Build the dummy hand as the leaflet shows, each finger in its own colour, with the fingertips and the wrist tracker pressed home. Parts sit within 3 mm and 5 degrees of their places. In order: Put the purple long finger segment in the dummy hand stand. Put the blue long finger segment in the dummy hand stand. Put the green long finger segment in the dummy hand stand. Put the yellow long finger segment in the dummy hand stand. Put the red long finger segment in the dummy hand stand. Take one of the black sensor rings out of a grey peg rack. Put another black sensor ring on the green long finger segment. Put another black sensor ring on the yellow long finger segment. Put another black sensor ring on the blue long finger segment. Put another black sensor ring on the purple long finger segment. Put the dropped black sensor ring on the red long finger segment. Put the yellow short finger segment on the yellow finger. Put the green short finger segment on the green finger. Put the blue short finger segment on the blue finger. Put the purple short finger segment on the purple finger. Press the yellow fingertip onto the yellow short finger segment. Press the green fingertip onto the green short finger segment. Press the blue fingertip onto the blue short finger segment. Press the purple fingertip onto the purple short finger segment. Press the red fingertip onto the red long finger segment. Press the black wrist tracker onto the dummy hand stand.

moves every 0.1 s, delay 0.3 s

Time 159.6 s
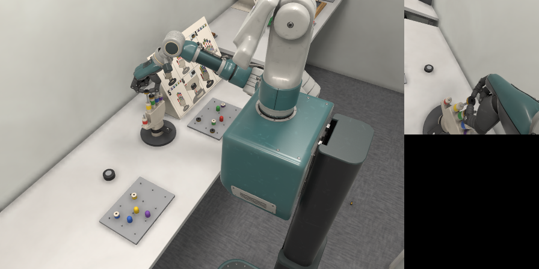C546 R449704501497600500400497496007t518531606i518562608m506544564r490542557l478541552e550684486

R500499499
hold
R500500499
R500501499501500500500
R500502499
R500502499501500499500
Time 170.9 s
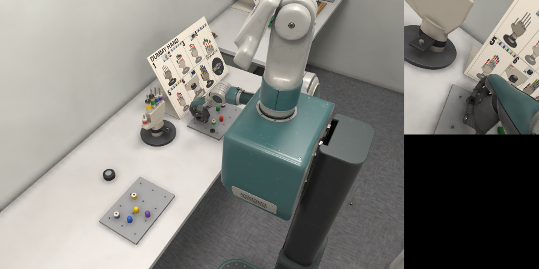C546 R497760526500600500426500568008t518531606i518562608m506545565r491541558l479540553e584697467

R499473497
R495469497500499500500
R490466496500498500500
R485463495501497500500
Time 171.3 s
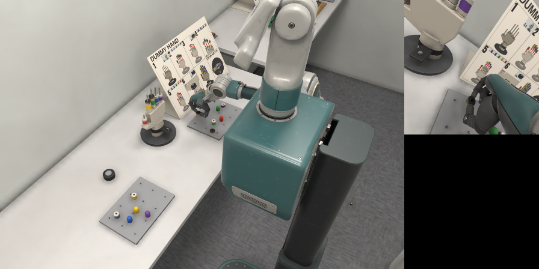C546 R497751526500600500426500568008t518531606i518562608m506545564r490542557l479541552e587694469

R482462493501496500500
R480462491500496501500
R480462491500496501500
R479463491500496500500
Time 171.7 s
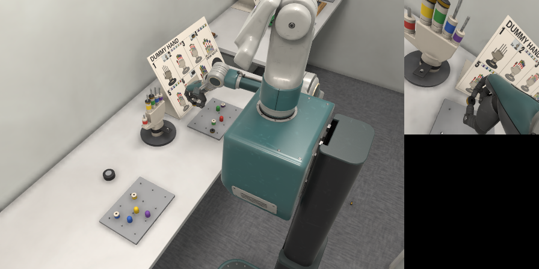C546 R492737524500600501424500565007t518531606i518562608m506545564r490542557l478541552e586691473

R479464492501496500500
R479465492501496501500
R480465491500495501500
R479465492500495500500
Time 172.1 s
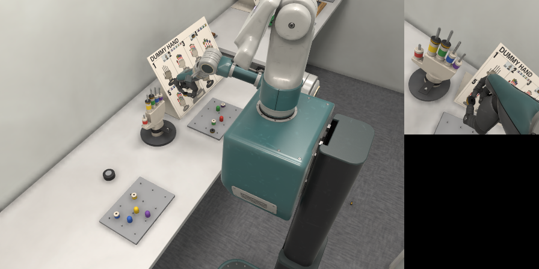C546 R484723521499600501421499561007t518531606i518562608m506545564r490542557l478541552e581688478

R478467493500496500500
R476472491500497501500
R476477489501498501500
R475484488
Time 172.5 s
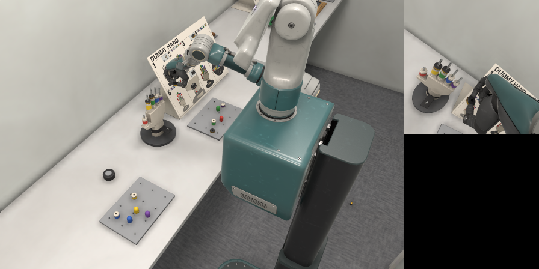C546 R476708518499600502417498556007t518531606i518562608m506545564r490542557l478541552e573685483

R476491490500499500500
R478496491
R482499492
R488504493
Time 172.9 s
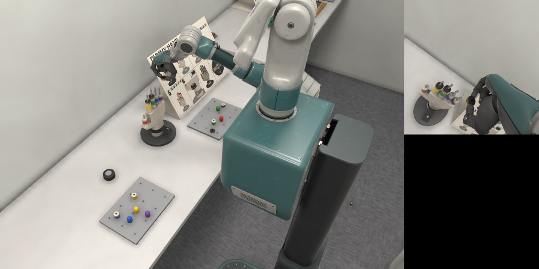C546 R464698514498600502415497553007t518531606i518562608m506545564r490542557l478541552e561684486

R494508495
R498509497
R500507498
R500506499
